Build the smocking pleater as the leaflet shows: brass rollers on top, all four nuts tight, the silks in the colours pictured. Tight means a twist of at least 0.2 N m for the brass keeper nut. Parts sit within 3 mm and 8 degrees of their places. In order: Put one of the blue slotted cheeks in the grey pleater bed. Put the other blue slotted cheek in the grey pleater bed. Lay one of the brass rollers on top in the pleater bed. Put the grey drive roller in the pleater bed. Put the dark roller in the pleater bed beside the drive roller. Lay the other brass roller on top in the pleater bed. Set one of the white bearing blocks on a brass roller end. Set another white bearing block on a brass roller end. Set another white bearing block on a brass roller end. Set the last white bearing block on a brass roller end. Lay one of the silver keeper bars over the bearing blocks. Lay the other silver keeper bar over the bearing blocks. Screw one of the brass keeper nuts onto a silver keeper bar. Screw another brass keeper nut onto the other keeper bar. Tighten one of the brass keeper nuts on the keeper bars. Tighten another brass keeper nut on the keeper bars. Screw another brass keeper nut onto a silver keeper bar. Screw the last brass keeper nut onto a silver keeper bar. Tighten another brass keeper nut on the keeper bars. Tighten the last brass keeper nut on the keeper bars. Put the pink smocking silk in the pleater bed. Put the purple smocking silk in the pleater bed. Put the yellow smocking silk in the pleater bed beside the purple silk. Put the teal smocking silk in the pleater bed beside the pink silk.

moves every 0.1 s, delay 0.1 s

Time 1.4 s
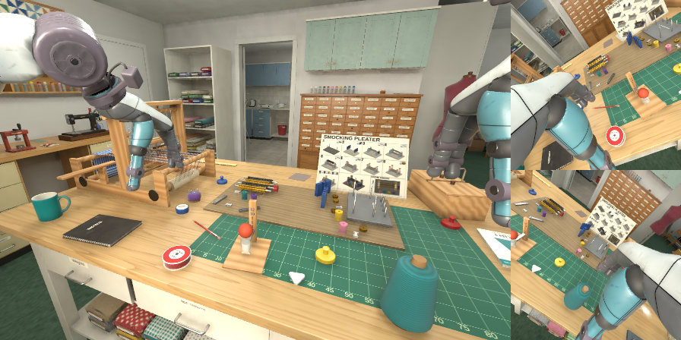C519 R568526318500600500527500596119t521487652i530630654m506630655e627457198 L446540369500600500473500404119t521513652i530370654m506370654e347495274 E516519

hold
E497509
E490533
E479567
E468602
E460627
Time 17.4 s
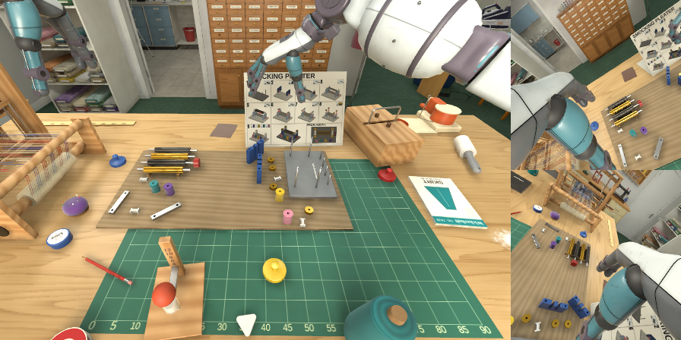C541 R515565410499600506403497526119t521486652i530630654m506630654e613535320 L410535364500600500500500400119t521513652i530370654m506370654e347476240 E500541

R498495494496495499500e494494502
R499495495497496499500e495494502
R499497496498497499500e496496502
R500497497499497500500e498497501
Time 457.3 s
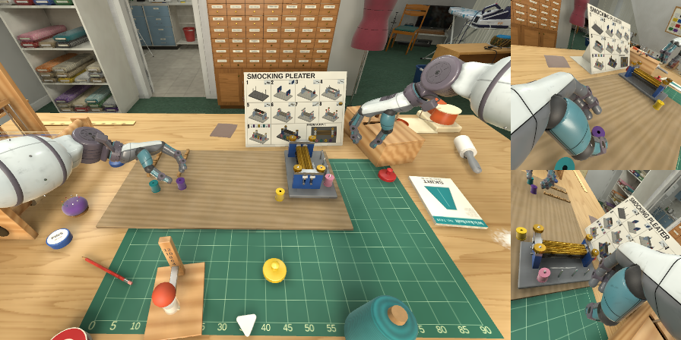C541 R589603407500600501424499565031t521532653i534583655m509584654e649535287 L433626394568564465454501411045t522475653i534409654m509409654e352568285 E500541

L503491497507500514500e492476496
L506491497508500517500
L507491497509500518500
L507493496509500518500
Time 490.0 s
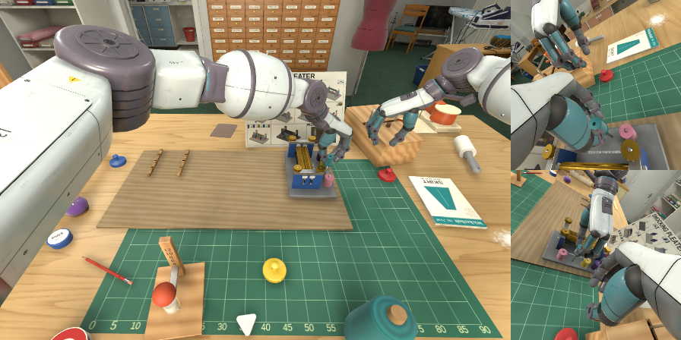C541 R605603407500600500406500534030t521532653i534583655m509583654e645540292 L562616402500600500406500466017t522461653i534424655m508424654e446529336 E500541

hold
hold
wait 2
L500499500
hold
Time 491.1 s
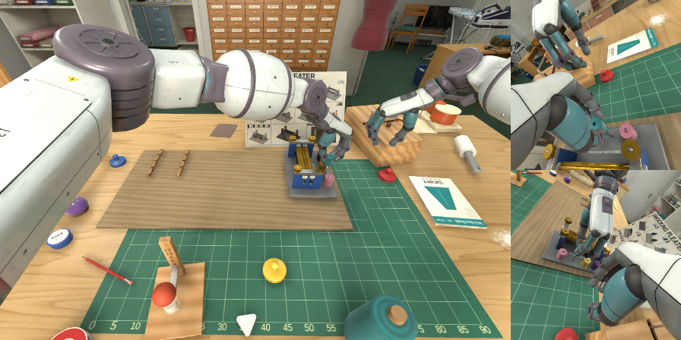C541 R605603407500600500406500534030t521532653i534583655m509583654e645540292 L562616402500600500406500466017t522461653i534424655m508424654e446529336 E500541

L500506500e502501500
L500506499t500484495i498510497m501507497e501501500
L500506499e500503500
Le501503501
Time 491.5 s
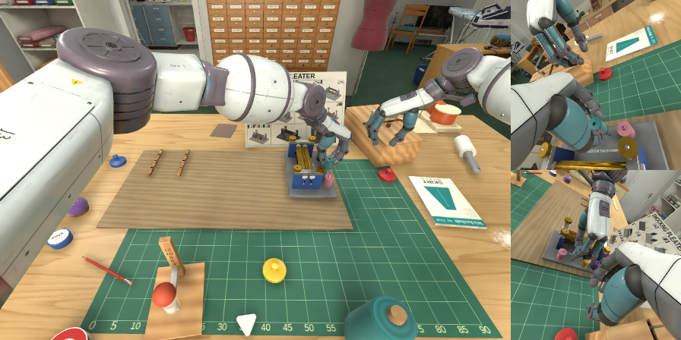C541 R605603407500600500406500534030t521532653i534583655m509583654e645540292 L562619402500600500406500466017t522461653i534424655m508424654e447530336 E500541

L500501500t501486496i498508497m500507497
Lt501489497i498507498m500505498
hold
hold
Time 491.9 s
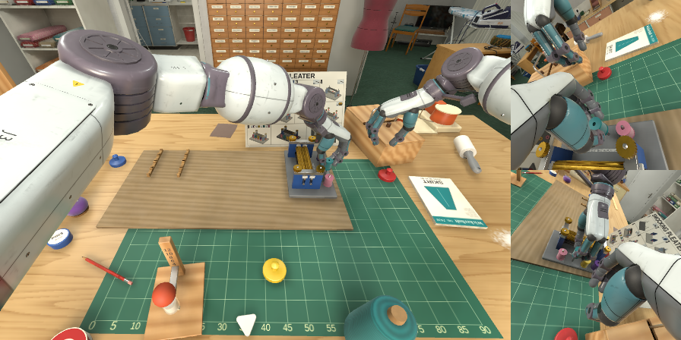C541 R605603407500600500406500534030t521532653i534583655m509583654e646540292 L562620402500600500406500466017t521461653i534424655m509423654e447531336 E500541

L500508500
L500515500
L500520500
L500517501t502488497m500506498e504510501
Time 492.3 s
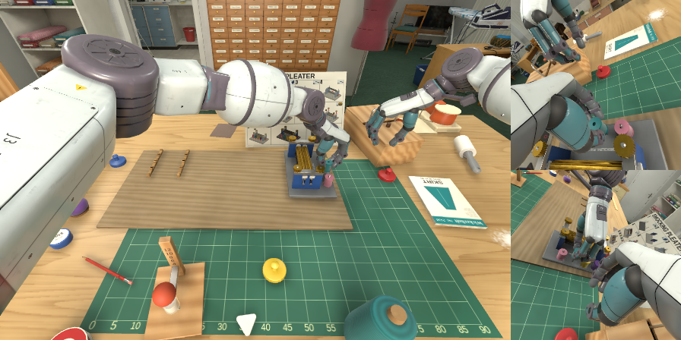C541 R605603407500600500406500534030t521532653i534583655m509583654e645540292 L562623402500600500406500466017t521461653i534424655m509423654e447533336 E500541

L500514500t502489497i499507498e504508501
L500510500e503505500
L500506500e501503500
Le501500500
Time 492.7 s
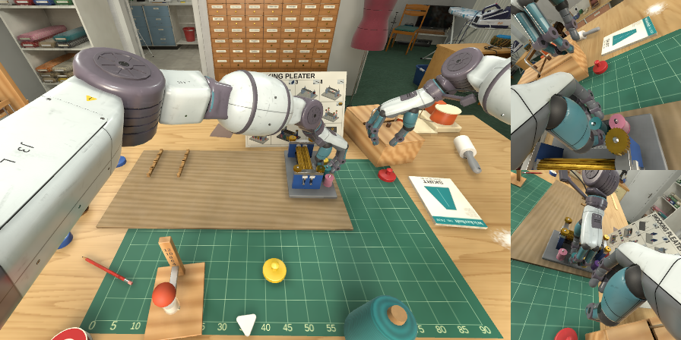C541 R605603407500600500406500534030t521532653i534583655m509583654e645540292 L562629402500600500406500466017t521462653i534424655m509423654e448537336 E500541

Lt501487497i498507498
Lt501485496i498507498m500506498
Lt502483495i498508497m500507497
Lt501492498i499504499m500503499
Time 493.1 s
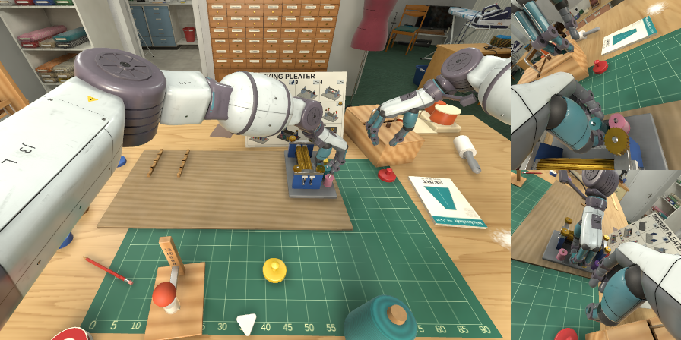C541 R605603407500600500406500534030t521532653i534583655m509583654e646540292 L562629402500600500406500466017t521462653i534425655m509424654e448537337 E500541

L500502500t501500500i501500500m500500501
Lt500501500i500499500m500499500
Li500499500m500499500
Lt500501500i499499500m500499500
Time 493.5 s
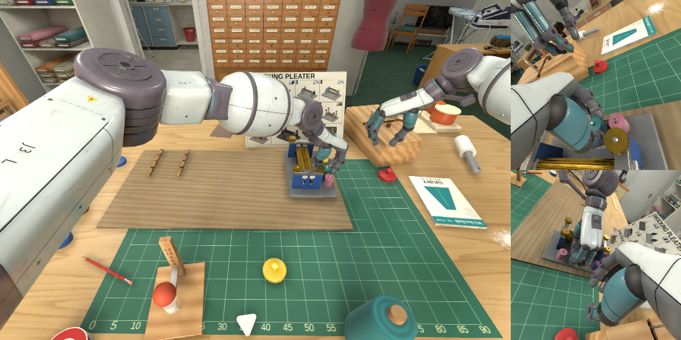C541 R605603407500600500406500534030t521532653i534583655m509583654e646540292 L562629402500600500406500466020t521464653i535423655m509423654e448537337 E500541

Li500499500m500498500
Lt500504500i500494500m500494500
Lt500505500i500492500m500494500
Lt500503500i499494500
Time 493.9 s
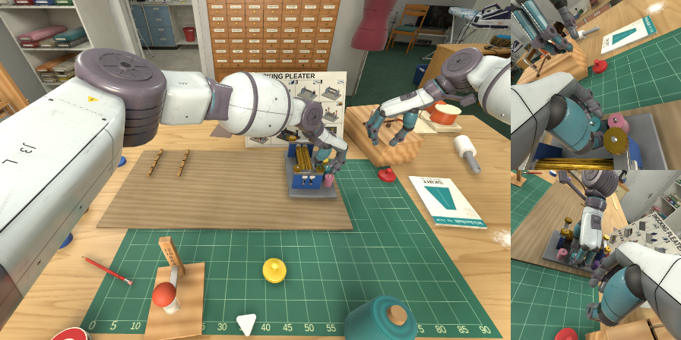C541 R605603407500600500406500534030t521532653i534583655m509583654e645540292 L562630402500600500406500466026t521466653i534420655m509419654e448537336 E500541

Li499499500m500499500
L500495500t500499500
L500487500i500501500
L498476500t500503500i500497500m500497500
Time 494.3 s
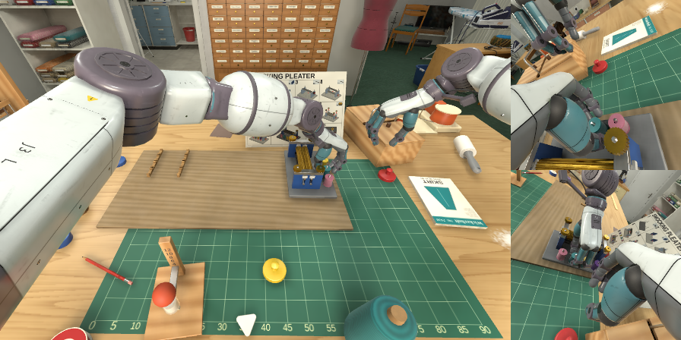C541 R605603407500600500406500534030t521532653i534583655m509583654e645540292 L562629402500600500406500466031t521468653i533417655m509416654e448536336 E500541

L493468498t500507500i500493500m500493500e489479499
L483464496t500509500i500491500m500491500e480473498
L469466493e466472496
L459470492e457476494
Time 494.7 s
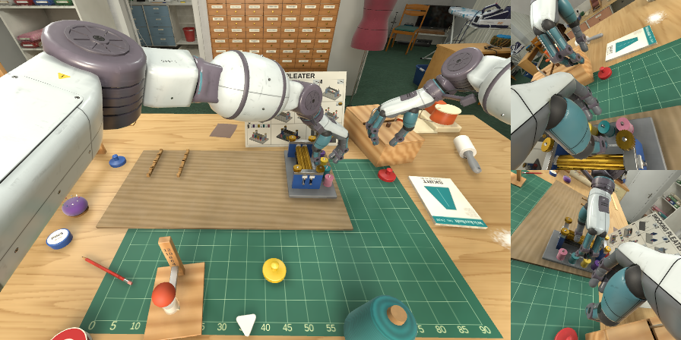C541 R605603407500600500406500534030t521532653i534583655m509583654e645540292 L557616401500600501406500466046t521475653i533409655m509409654e443528336 E500541

L454472491e454478492
L454472491e455479490
L455472490e456480488
L455473490e456483486
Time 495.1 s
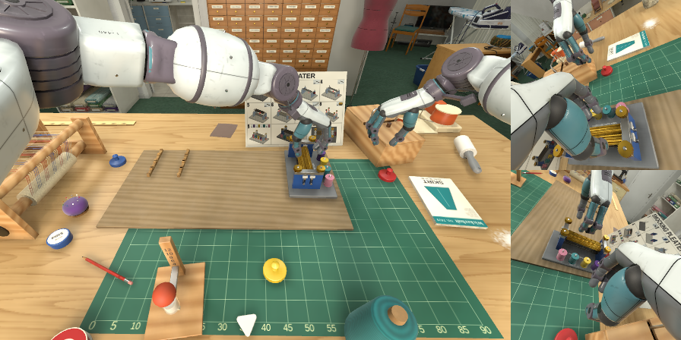C541 R605603407500600500406500534030t521532653i534583655m509583654e646540292 L540604397500600501406501466049t521477653i533407655m509407654e426518332 E500541

L455472490e455486484
L454473490e457487483
L454474490e459488482
L457474491e462488481
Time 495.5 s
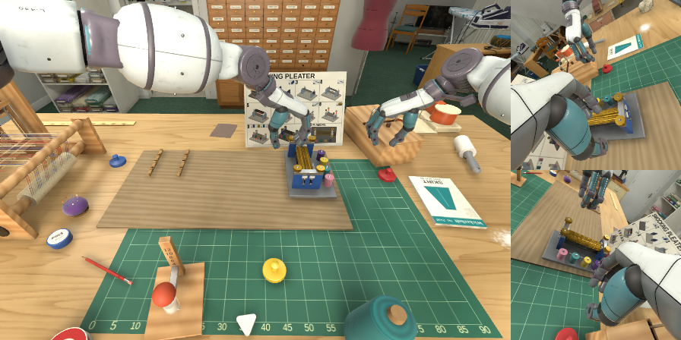C541 R605603407500600500406500534030t521532653i534583655m509583654e646540292 L522593393500600501406501466049t521477653i533407655m509407654e407511326 E500541

L462477492e467493483
L469481493e473494485
L477488495e481497489
L486493498e490498494
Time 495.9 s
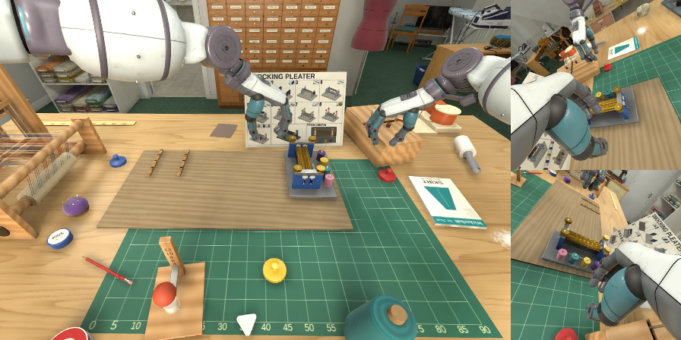C541 R605603407500600500406500534030t521532653i534583655m509583654e646540292 L507584390500600501406501466049t521477653i533407655m509407654e394507319 E500541

L495494501e498497498
R500503499500500500500 Le500500500
L500501500499500500500
hold
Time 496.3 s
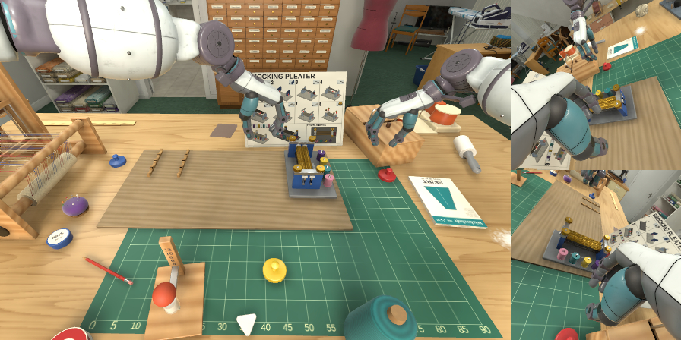C541 R605603407500600500406500534030t521532653i534583655m509583654e646540292 L505583390500600500406500466049t521477653i533407655m509407654e391507317 E500541

hold
R500500500
hold
hold
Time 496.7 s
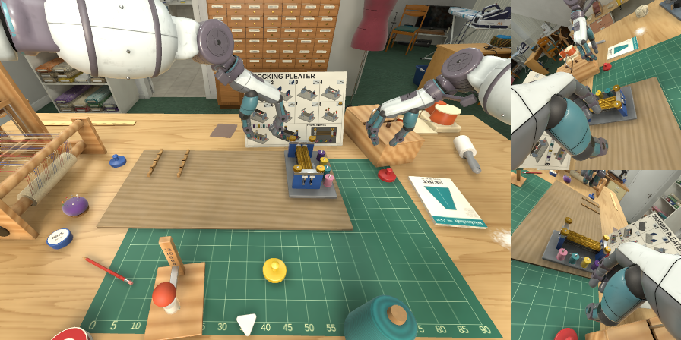C541 R605603407500600500406500534030t521532653i534583655m509583654e646540292 L505583390500600500406500466049t521477653i533407655m509407654e391507317 E500541

hold
hold
hold
hold
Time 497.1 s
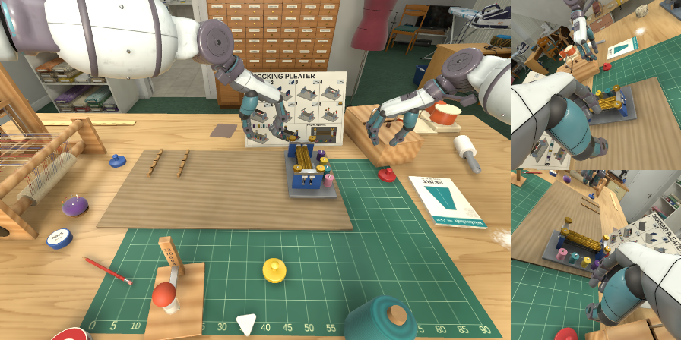C541 R605603407500600500406500534030t521532653i534583655m509583654e646540292 L505583390500600500406500466049t521477653i533407655m509407654e390507317 E500541

hold
hold
hold
hold
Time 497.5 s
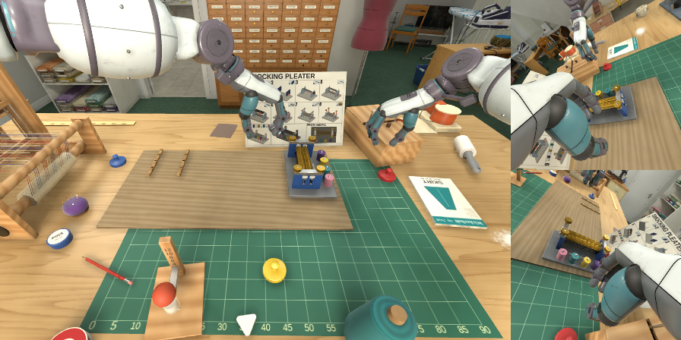C541 R605603407500600500406500534030t521532653i534583655m509583654e646540292 L505583390500600500406500466049t521477653i533407655m509407654e391507317 E500541

done
